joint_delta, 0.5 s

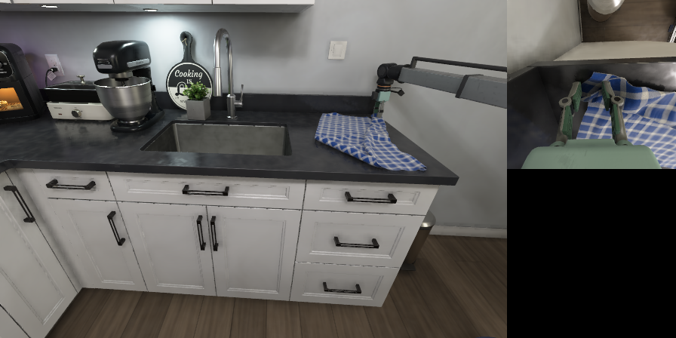R joints -21 91 257 257 -2 -92 111, 956 345 933, 0 -4 -100, -100 0 0, 36. Torso joints 656. Base. Camera -341 946 1314, 87 5 -50, 6 -100 1

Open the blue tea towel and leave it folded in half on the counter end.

R503507506506500493497505 B500500500
